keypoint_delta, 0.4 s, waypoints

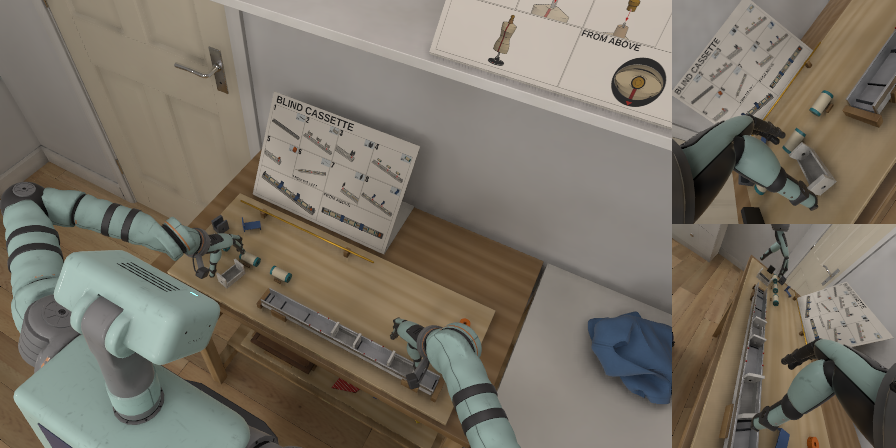R 143 1003 468, 0 100 0, -47 0 88, 74, tips 13 -4 104, 17 81 107, 3 83 105. L -262 1043 717, 0 100 0, -66 0 -75, 79, tips 13 6 104, 18 -85 105, 3 -85 105. Base. Camera 1128, 0 78 62, 100 0 0

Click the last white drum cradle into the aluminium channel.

R500500500502500496498500504t500500500i500503498m500500500 L501535501503501505501500495t500500500i500500500m500500500 B500500500
